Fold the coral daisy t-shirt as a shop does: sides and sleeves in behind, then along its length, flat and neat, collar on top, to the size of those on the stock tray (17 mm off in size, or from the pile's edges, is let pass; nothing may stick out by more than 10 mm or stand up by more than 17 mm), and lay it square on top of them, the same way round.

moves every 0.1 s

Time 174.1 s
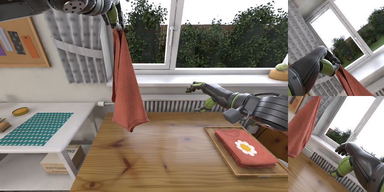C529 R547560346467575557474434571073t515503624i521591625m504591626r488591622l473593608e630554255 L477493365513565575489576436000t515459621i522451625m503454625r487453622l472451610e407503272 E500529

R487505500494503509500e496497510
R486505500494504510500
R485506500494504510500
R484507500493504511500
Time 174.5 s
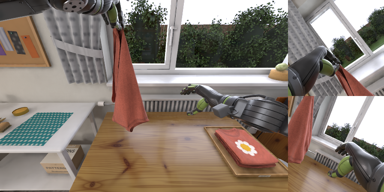C529 R541562346459575552488439578075t515502624i521592625m504592626r488592621l472593608e628554260 L477493365513565575489576436000t515459621i522451625m503454625r487453622l472451610e407503272 E500529

R483507500493504512500
R482507500492504512500
R482508501492504512500
R482508501492504513500
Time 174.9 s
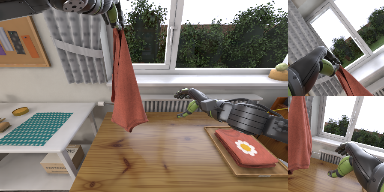C529 R533566346448572546504449586075t515502624i521592625m504592625r488592621l472593608e625555267 L477493365513565575489576436000t515459621i522451625m503454625r487453622l472451610e407503271 E500529

R482508500492504513500
R482508500492505513500
R482508500492505512500
R482509500492504512500
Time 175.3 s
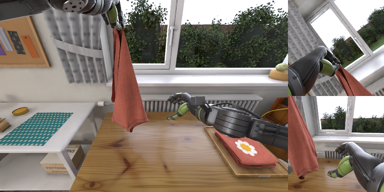C529 R525570346437566541519463591075t515502624i521592625m504592625r488592621l472593608e621558274 L477493365512565575489576436000t515459621i522451625m503454625r487453622l472451610e408503271 E500529

R483508500493504512500e491504514
R484508500493504511500
R485507499494503510500
R486507499494503510500
